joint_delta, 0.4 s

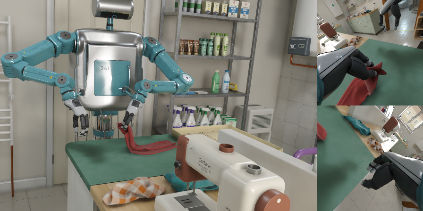R joints 51 61 -69 113 41 -53 43, 465 -251 982, 0 0 -100, 96 29 0, 36, tips 15 21 124, 21 72 126, 4 72 126. L joints 53 29 -81 112 29 -58 68, 392 -24 968, -12 -30 -95, -91 41 -1, 1, tips 15 -33 125, 22 -49 125, 7 -50 126. Torso joints 429. Base. Camera 1821 -576 1417, -87 44 -21, 44 90 7

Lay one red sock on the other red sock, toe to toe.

R500500500500500499500499t500500500i500501500m500500500 L485570549512554562516499t504464483i496522488m498511494 B500500500
